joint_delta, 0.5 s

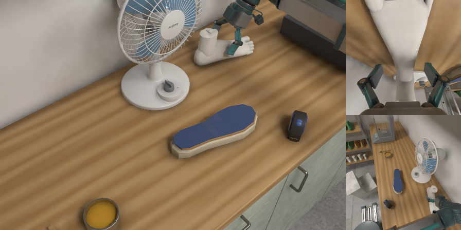R joints 90 92 172 181 30 -86 -78, 160 -838 47, 49 -11 -86, 22 98 0, 96. Torso joints 605. Base. Camera 921 -168 811, -43 -51 -74, -77 64 1

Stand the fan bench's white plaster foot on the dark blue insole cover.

R496491500500500510499460 B500500500
